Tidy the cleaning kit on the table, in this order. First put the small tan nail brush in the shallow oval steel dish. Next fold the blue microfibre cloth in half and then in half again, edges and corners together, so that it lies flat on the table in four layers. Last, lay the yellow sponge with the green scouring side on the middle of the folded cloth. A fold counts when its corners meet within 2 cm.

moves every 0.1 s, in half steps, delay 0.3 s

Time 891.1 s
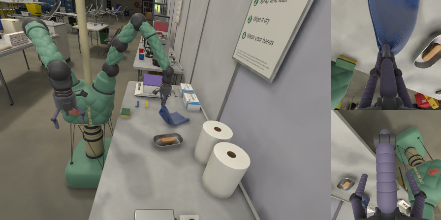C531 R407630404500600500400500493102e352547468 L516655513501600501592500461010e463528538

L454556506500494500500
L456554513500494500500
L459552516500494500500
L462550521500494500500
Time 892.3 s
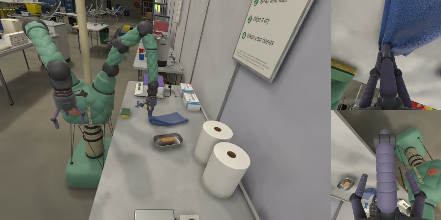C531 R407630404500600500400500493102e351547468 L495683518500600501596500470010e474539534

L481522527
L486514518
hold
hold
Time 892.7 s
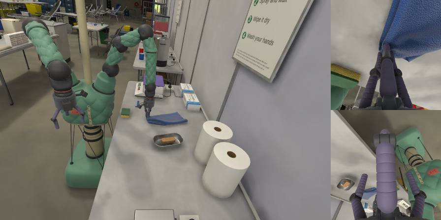C531 R407630404500600500400500493102e352547468 L491689523500600500596500472010e475543536

hold
L497500501500500500531
hold
hold
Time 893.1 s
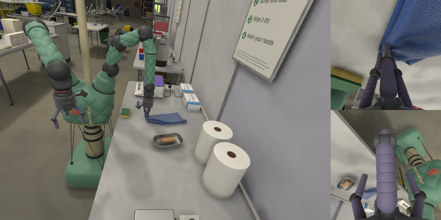C531 R407630404500600500400500493102e352547468 L490690525500600500596500473010e474544536

hold
hold
L499498502
hold
hold
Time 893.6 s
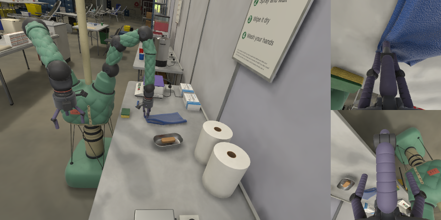C531 R407630404500600500400500493102e352547468 L489690525500600500596500473038e474544536

hold
L499476502
L502456501500496500500
L511440493501480498500
L524442485500462500500
L535452478500444500500
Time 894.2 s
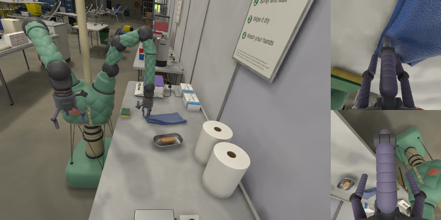C531 R408630404500600500400500493102e352547468 L490689525500600501596500473041e473541536

L540466475498436499500e504486495
L535478478498442499500
L526484483500454500500
L516488490500474500500
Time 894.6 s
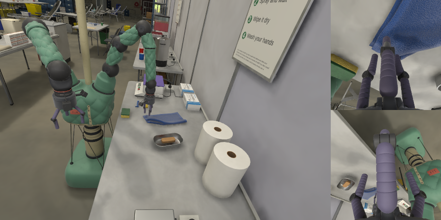C531 R407630404500600500400500493102e352547468 L494680522500600501600500496041e471535536

hold
L502496501
hold
hold
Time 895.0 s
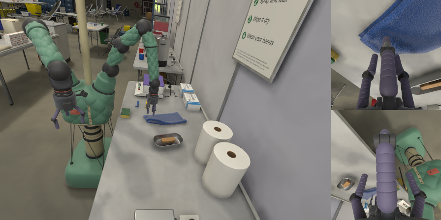C531 R407630404500600500400500493102e351547468 L499677519500600501598500521041e471535536

L497498501500504506516
L496500499499508515500
L497502497498514525500
L496506492496518532500
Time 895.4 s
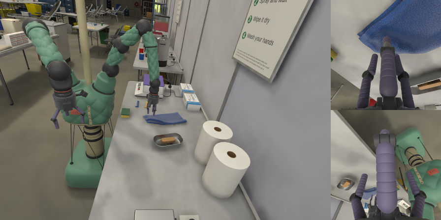C531 R407630404500600500400500493102e352547468 L499678519500600501598500521041e471535536

L494506492496520537500
L494504492496522539500
L494504492496522539500
L494504492496522539500
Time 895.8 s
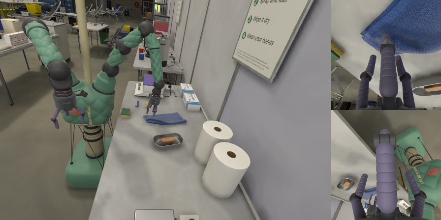C531 R408630404500600500400500493102e352547468 L498679518480598500597520510057e477539534

L494506492496522539500
L494506494496520537500
L494510494497520535500
L495514496498516531500
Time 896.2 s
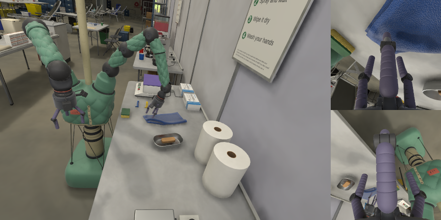C531 R407630404500600500400500493102e351547468 L498680516461592502592539498057e485546532

L496524499498512520500
L499532502498506512500
L498534506
L498530508
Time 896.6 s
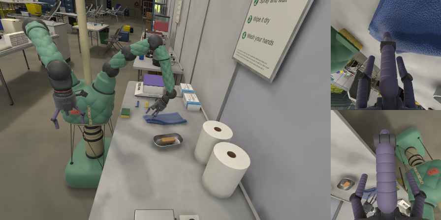C531 R408630404500600500400500493102e351547468 L497683515445583505582556489057e492555529

L498518506
L499508504
hold
hold
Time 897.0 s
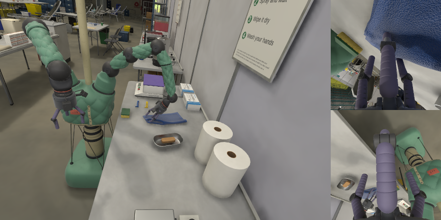C531 R407630404500600500400500493102e351547468 L497688516443582505581557487057e496560529

hold
L491502501500500500540
L487502502500500500540
L482502503500500500540
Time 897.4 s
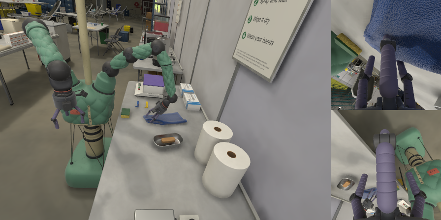C531 R407630404500600500400500493102e351547468 L498688516443582506581557488057e496560529

L478502503500500500540
L478502503500500500540
L482502505500500500537
L489502503
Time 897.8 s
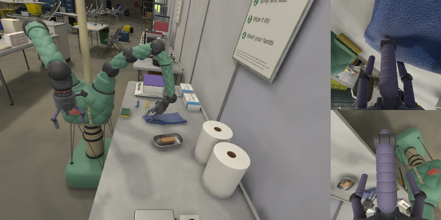C531 R407630404500600500400500493102e351547468 L496689516443582506581557488063e495560529

hold
hold
hold
L500478500
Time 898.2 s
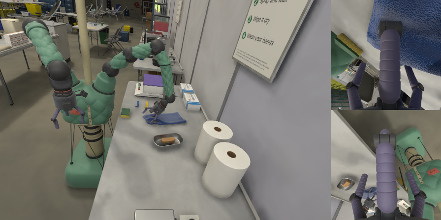C531 R408630404500600500400500493102e351547468 L494689516443582506581557488101e495559529

L503460499
L507448498
L507450498
L504466499
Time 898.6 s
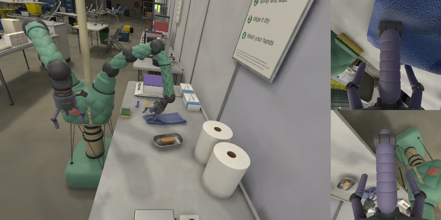C531 R408630404500600500400500493102e351547468 L494687516443582506581557488101e494558529

L500482500
hold
hold
L508508502500500500460
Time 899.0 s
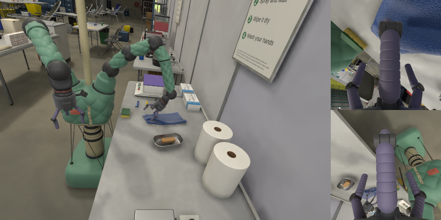C531 R407630404500600500400500493102e351547468 L495681516443582506581557488102e491554530

L518522504500500500460
L518532504500500500460
L511536504
L503532505499500497460
L500526506499500497467
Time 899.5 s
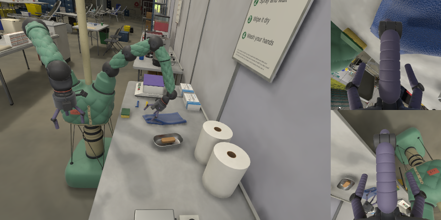C531 R407630404500600500400500493102e351547468 L497683516443582506581557488101e494557529

L498516506
L499506504500500500500
hold
hold
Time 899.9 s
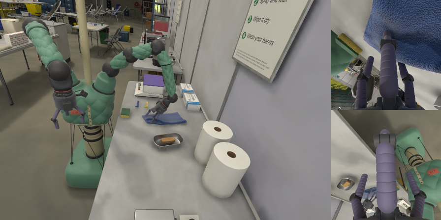C531 R407630404500600500400500493102e351547468 L498688516443582506581557487062e496560529

hold
hold
hold
L490504497500500500540
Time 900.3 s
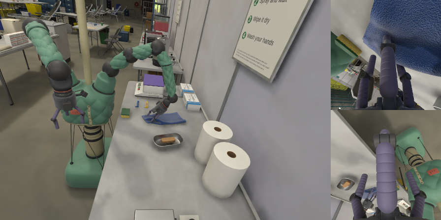C531 R407630404500600500400500493102e351547468 L498689517443582506581557488050e496561529

L484506491500500500540
L476506484500500500540
L470508477497500501540
L470508477497500501540
L475508481497500501526
L485504489
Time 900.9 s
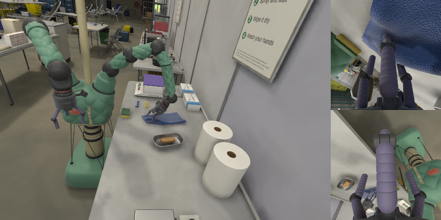C531 R407630404500600500400500493102e352547468 L497689515444583507582556488067e495560528

hold
hold
hold
L497498501
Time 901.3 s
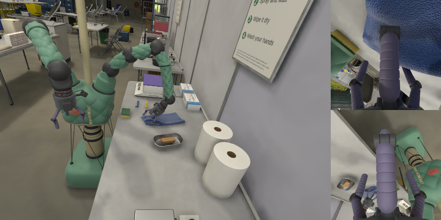C531 R407630404500600500400500493102e351547468 L494690512444582506582557488093e495560526

hold
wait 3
L497474501499502497500
L496450501497506491500
L492438499491520470500
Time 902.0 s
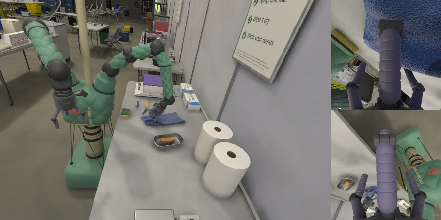C531 R407630404500600500400500493102e351547468 L493690512443582506581557487100e495560526

L488444498483534448500
L486458498480544432500
L489468496477546427500
L491476495481540437500
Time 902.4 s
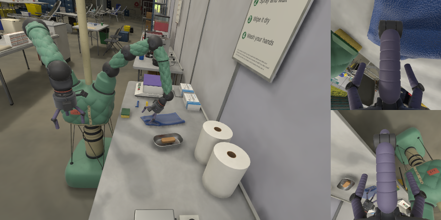C531 R407630404500600500400500493102e351547468 L492682511461592507588539474102e486549528

L492480493482532452500
L494486494488520471500
hold
hold
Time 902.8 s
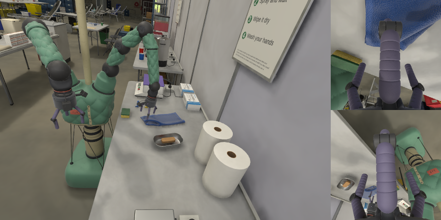C531 R407630404500600500400500493102e352547468 L491678511495600502588506453102e471536532

hold
hold
L496500501500482506460
L489504501503460511460
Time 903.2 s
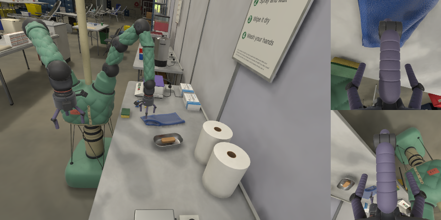C531 R408630404500600500400500493102e352547468 L490678510501600500586499449102e469535533

L485510499503436518460
L482512498503422522500
L480514496503416524460
L480518496503418524465
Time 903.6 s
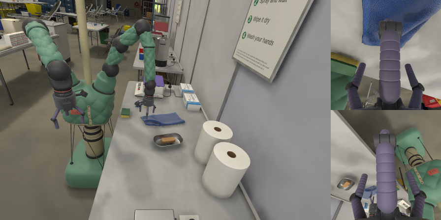C531 R407630404500600500400500493102e352547468 L489679510495600500594505466097e471536532

L484526497503434518500
L488532498502452513500e544530489
L492538499502474507500
L496538501
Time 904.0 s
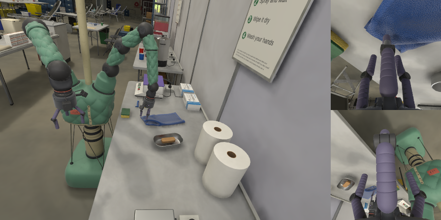C531 R407630404500600500400500493102e351547468 L486682509482598497598518513047e476539531

L497526501
hold
hold
hold
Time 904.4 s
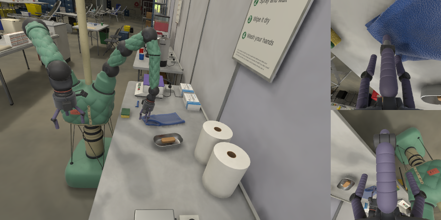C531 R408630404500600500400500493102e351547468 L486689509479598495595521524047e482545529

hold
L497500501506500502460
L499502502511500504460
L502502501511500504460
L505502504
